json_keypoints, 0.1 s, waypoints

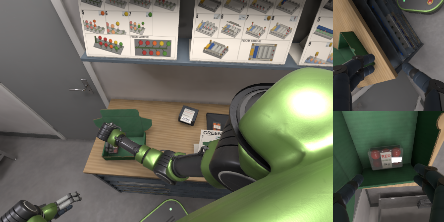R 618 -5 979, 8 24 -97, -83 56 6, 93, tips 0 -56 146, 12 55 147, -12 54 147. L 404 256 1035, 14 -56 -81, -5 82 -57, 50, tips 0 34 145, 12 -33 146, -12 -33 146. Base. Head -36 53. Camera 93 -43 1832, 49 -35 -80, -59 -81 0
{"right": {"points": [607.8, -33.7, 1095.4, 664.9, -36.7, 975.6, 571.0, 26.2, 982.9], "thumb": [0.0, -55.8, 145.7], "index": [11.5, 54.5, 146.8], "middle": [-11.5, 54.4, 146.8]}, "left": {"points": [387.2, 323.5, 1133.1, 402.0, 284.4, 1015.3, 405.6, 227.4, 1055.4], "thumb": [0.0, 33.8, 145.4], "index": [11.5, -32.9, 146.3], "middle": [-11.5, -33.3, 146.3]}, "base": [0.0, 0.0, 0.000], "head": [-0.628, 0.926]}

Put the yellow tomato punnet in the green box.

{"right": {"points": [608.3, -33.3, 1102.2, 664.7, -36.8, 982.2, 571.3, 26.3, 989.6], "thumb": [0.0, -55.7, 145.6], "index": [11.5, 55.2, 146.7], "middle": [-11.5, 54.7, 146.7]}, "left": {"points": [388.4, 324.3, 1132.4, 402.7, 283.9, 1015.0, 405.8, 227.4, 1055.4], "thumb": [0.0, 34.0, 145.4], "index": [11.5, -33.5, 146.2], "middle": [-11.5, -33.4, 146.2]}, "base": [-0.1, -0.3, 0.001], "head": [-0.621, 0.926]}
